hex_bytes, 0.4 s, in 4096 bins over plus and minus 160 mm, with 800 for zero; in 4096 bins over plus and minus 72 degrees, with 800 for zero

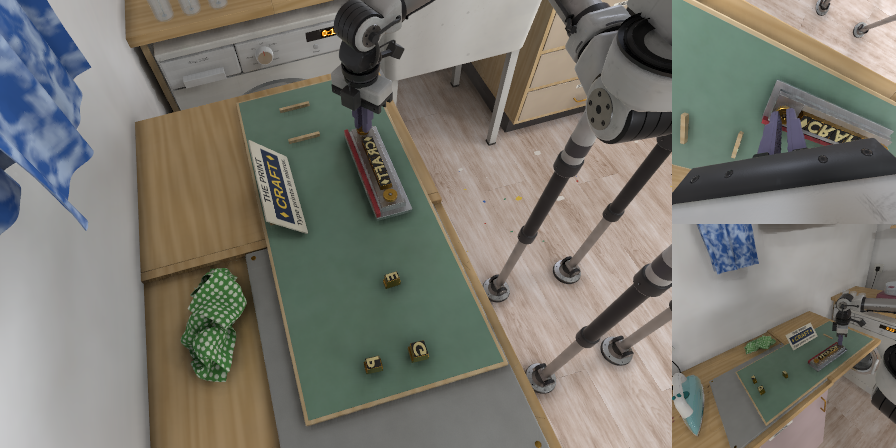R 0 688 677, 0 100 0, 79 0 -62, 9. Base. Camera 1624, -7 84 53, 100 8 0

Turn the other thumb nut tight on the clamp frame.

7FB7FF7CE7FE7FF7EEEA0800800800
